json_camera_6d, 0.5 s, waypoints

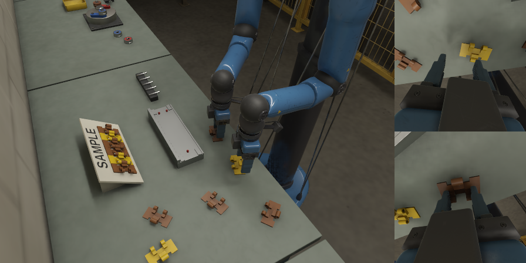R 82 -6 1098, 0 70 71, -15 -70 69, 43. L 147 94 924, -1 70 72, -9 -71 69, 58. Base. Camera 797, 0 -70 -71
{"right": {"position": [0.082, -0.006, 1.098], "rotation": [-0.988, 0.109, -0.108, -0.153, -0.704, 0.693], "gripper": 0.043}, "left": {"position": [0.147, 0.094, 0.924], "rotation": [-0.996, 0.056, -0.070, -0.089, -0.714, 0.694], "gripper": 0.058}, "base": [0.000, 0.000, 0.000]}

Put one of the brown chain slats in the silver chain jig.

{"right": {"position": [0.082, -0.012, 1.091], "rotation": [-0.988, 0.109, -0.108, -0.153, -0.704, 0.693], "gripper": 0.033}, "left": {"position": [0.159, 0.104, 0.895], "rotation": [-0.996, 0.059, -0.068, -0.089, -0.711, 0.697], "gripper": 0.058}, "base": [0.000, 0.000, 0.000]}
